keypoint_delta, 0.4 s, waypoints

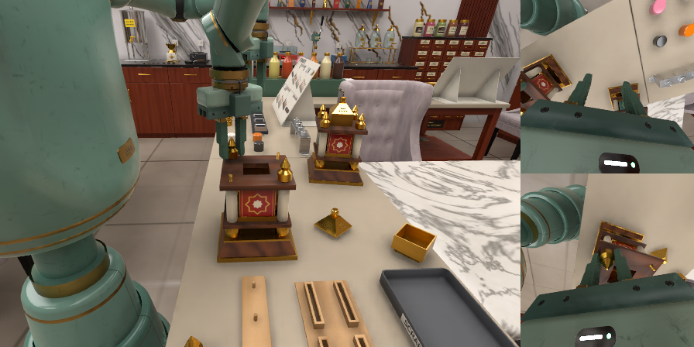R -52 210 525, 0 100 0, 83 0 56, 25. L -13 135 770, 0 100 0, 52 0 86, 54. Base. Camera 386, 1 44 90, 100 -2 0

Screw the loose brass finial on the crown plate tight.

R500500500503501503498501495 L500500499 B500500500
